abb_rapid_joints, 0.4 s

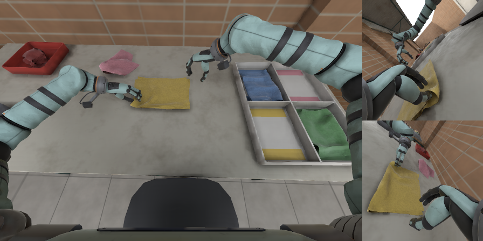R joints 89 56 -67 96 108 -60 22, 571 -58 102, -7 9 -99, 57 82 4, 44, tips 12 11 104, 18 67 105, 3 68 105. L joints 45 64 -34 94 146 -69 -53, 512 194 25, 4 -42 -90, -8 90 -43, 16, tips 12 -26 104, 18 -54 105, 4 -54 105. Torso joints 158. Base. Head 0 49. Camera 192 1 449, 46 0 -89, 0 -100 0
T_ROB_R: MoveAbsJ [89.1,55.9,-66.7,96.5,107.6,-60.1,21.8], vmax, fine, tool0;
T_ROB_R: g_MoveTo 43.8;
T_ROB_R: Set_thumb [12.3,11.0,104.3];
T_ROB_R: Set_index [17.9,67.3,105.4];
T_ROB_R: Set_middle [3.4,67.5,105.2];
T_ROB_L: MoveAbsJ [45.3,64.4,-33.7,94.1,145.6,-68.7,-53.4], vmax, fine, tool0;
T_ROB_L: g_MoveTo 15.9;
T_ROB_L: Set_thumb [12.5,-25.5,104.2];
T_ROB_L: Set_index [17.6,-53.9,105.0];
T_ROB_L: Set_middle [3.8,-54.1,104.6];
Set_torso [157.7];
Set_base [0.0,0.0,0.0];
Set_head [0.0,48.7];

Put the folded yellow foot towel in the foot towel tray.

T_ROB_R: g_MoveTo 44.2;
T_ROB_R: Set_thumb [12.5,10.7,104.3];
T_ROB_R: Set_middle [3.4,67.6,105.2];
T_ROB_L: MoveAbsJ [45.4,66.6,-33.5,91.8,149.9,-71.5,-55.6], vmax, fine, tool0;
T_ROB_L: g_MoveTo 52.0;
T_ROB_L: Set_thumb [12.5,-6.9,104.3];
T_ROB_L: Set_index [17.7,-72.3,105.1];
T_ROB_L: Set_middle [3.8,-72.2,104.7];
Set_base [0.0,0.2,0.0];
